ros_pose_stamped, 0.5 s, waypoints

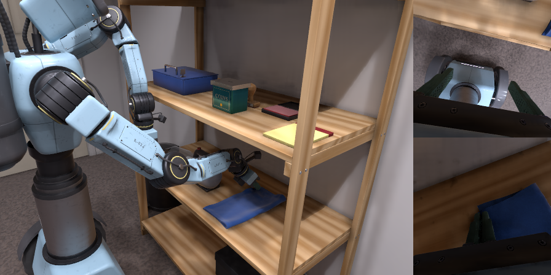R 657 -254 497, 64 -9 -76, -14 -99 0, 3. L 287 -46 647, -1 1 -100, -1 -100 -1, 110. Camera -114 -951 1132, 55 74 -38, 80 -60 0
right_pose: {position: {x: 0.6567, y: -0.2543, z: 0.4974}, orientation: {x: 0.937, y: -0.067, z: 0.343, w: 0.023}}
right_gripper: {position: 0.0028}
left_pose: {position: {x: 0.2867, y: -0.0456, z: 0.6471}, orientation: {x: -1.000, y: 0.005, z: 0.003, w: 0.003}}
left_gripper: {position: 0.1100}

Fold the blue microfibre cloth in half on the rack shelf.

right_pose: {position: {x: 0.6596, y: -0.2677, z: 0.5188}, orientation: {x: 0.937, y: -0.067, z: 0.343, w: 0.023}}
right_gripper: {position: 0.0053}
